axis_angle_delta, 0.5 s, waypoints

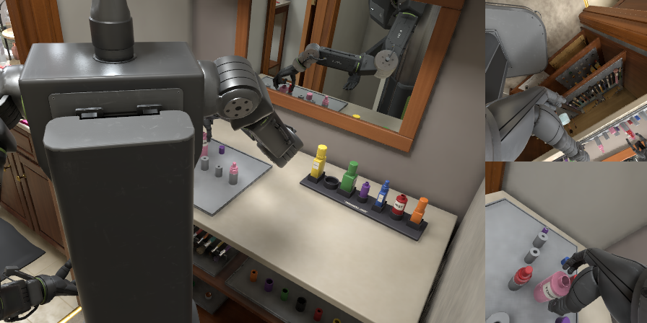R 562 -265 912, 0 0 -100, 93 37 0, 54, tips 13 6 105, 20 73 105, 5 73 106, -8 34 55, -18 33 50. L 147 114 815, 64 -73 22, -5 25 97, 81, tips 13 10 103, 18 -89 104, 3 -90 105, -11 -90 102, -24 -88 86. Base. Camera -620 -2 1621, 78 -28 -56, -28 -96 8

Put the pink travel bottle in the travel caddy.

right position: 0.0 0.0 -1.0; rotation: -0.57 -0.82 -0.06 0.1; gripper: 5.2; thumb: 0.0 0.2 0.0; index: 0.0 -0.3 0.0; middle: 0.0 -0.2 0.0; ring: 0.0 0.0 0.0; little: 0.0 0.0 0.0
left position: 0.0 0.0 0.0; rotation: 0.11 -0.99 0.11 0.1; index: 0.0 0.0 0.0
base: 0.0 0.0 0.0
